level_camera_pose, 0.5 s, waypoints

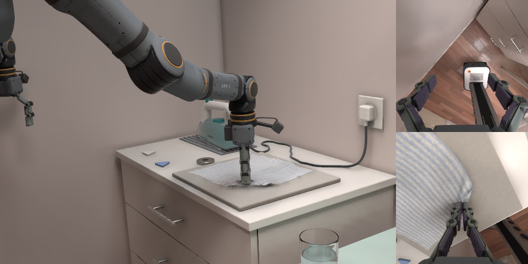R 94 428 1265, 0 100 0, -15 0 -99, 2. L -567 299 1485, 0 100 0, 97 0 -25, 106. Camera 1312, -2 23 97, 100 7 0
R524607566500600500485500401002 L358575621500600500597500475106

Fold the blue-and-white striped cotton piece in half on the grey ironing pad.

R507599569502600503521502402005
